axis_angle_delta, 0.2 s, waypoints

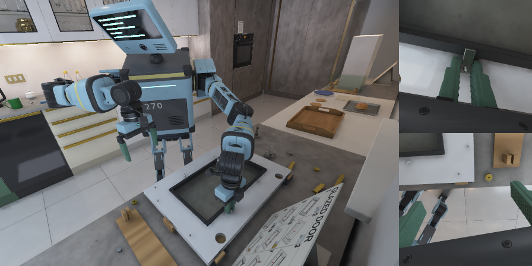R 504 -45 262, 4 4 -100, 74 -68 0, 110. L 630 252 54, 0 0 -100, -60 80 0, 14. Base. Camera 1066 128 610, -88 6 -47, 10 99 -5

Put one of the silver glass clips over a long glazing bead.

right position: 0.0 0.0 0.0
left position: 0.0 0.0 0.0; gripper: 2.8
base: 0.0 0.0 0.0
